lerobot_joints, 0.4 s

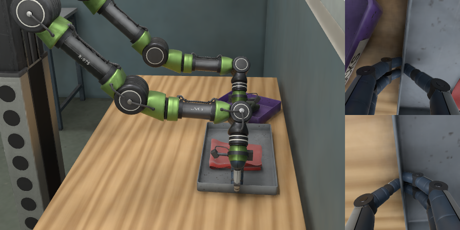R joints -6 38 47 -40 -89 -82, 676 -228 28, 0 0 -100, 0 100 0, 0, tips 0 -9 145, 12 6 146, -12 6 147. L joints 6 37 47 40 -90 82, 675 217 28, 0 0 -100, 0 -100 0, 0, tips 0 7 144, 12 -7 146, -12 -7 147. Torso joints 657. Base. Camera 672 -1488 877, -14 89 -43, 99 14 -3
{"right_j1.pos": -6.1, "right_j2.pos": 37.7, "right_j3.pos": 46.6, "right_j4.pos": -39.7, "right_j5.pos": -89.5, "right_j6.pos": -81.5, "right_grip.pos": 0, "right_thumb_x.pos": 0.0, "right_thumb_y.pos": -8.8, "right_thumb_z.pos": 144.7, "right_index_x.pos": 11.5, "right_index_y.pos": 6.1, "right_index_z.pos": 145.7, "right_middle_x.pos": -11.5, "right_middle_y.pos": 6.0, "right_middle_z.pos": 146.8, "left_j1.pos": 6.3, "left_j2.pos": 37.2, "left_j3.pos": 47.4, "left_j4.pos": 39.5, "left_j5.pos": -89.7, "left_j6.pos": 81.7, "left_grip.pos": 0, "left_thumb_x.pos": 0.0, "left_thumb_y.pos": 7.5, "left_thumb_z.pos": 144.5, "left_index_x.pos": 11.5, "left_index_y.pos": -7.4, "left_index_z.pos": 146.1, "left_middle_x.pos": -11.5, "left_middle_y.pos": -7.4, "left_middle_z.pos": 146.8, "t1.pos": 657.4, "forward.pos": 0.0, "left.pos": 0.0, "turn_left.pos": 0.0}

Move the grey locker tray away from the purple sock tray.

{"right_j1.pos": -6.5, "right_j2.pos": 35.0, "right_j3.pos": 56.4, "right_j4.pos": -40.0, "right_j5.pos": -92.6, "right_j6.pos": -88.2, "right_grip.pos": 0, "right_thumb_x.pos": 0.0, "right_thumb_y.pos": 15.2, "right_thumb_z.pos": 130.8, "right_index_x.pos": 11.5, "right_index_y.pos": -10.7, "right_index_z.pos": 136.2, "right_middle_x.pos": -11.5, "right_middle_y.pos": -15.0, "right_middle_z.pos": 135.8, "left_j1.pos": 6.6, "left_j2.pos": 30.1, "left_j3.pos": 65.0, "left_j4.pos": 39.9, "left_j5.pos": -95.8, "left_j6.pos": 90.5, "left_grip.pos": 0, "left_thumb_x.pos": 0.0, "left_thumb_y.pos": -15.8, "left_thumb_z.pos": 129.9, "left_index_x.pos": 11.5, "left_index_y.pos": 11.0, "left_index_z.pos": 136.2, "left_middle_x.pos": -11.5, "left_middle_y.pos": 13.9, "left_middle_z.pos": 135.3, "t1.pos": 657.6, "forward.pos": 0.1, "left.pos": 0.0, "turn_left.pos": 0.0}
